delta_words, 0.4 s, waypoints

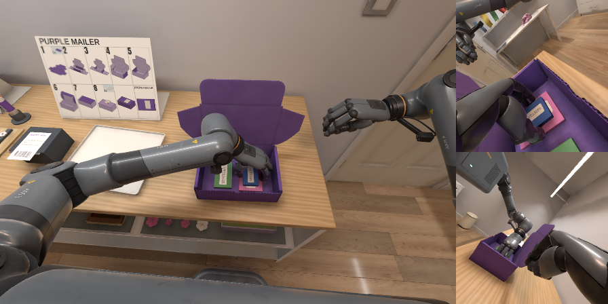R 291 411 373, -57 82 3, -82 -57 4, 0, tips 15 48 122, 24 53 125, 6 53 125, -13 52 121. L 75 556 315, 0 100 3, -100 0 5, 57, tips 17 -11 123, 27 -84 125, 6 -86 125, -16 -81 121. Base. Camera 1404, 0 81 59, 100 0 0

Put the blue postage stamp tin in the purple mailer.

R right 0t503512496i499489495m500494497r500500500 L left 7 up 28 away 1 tipaway 0 open 5t500503500i500498500m500499499r499495500 B500500500
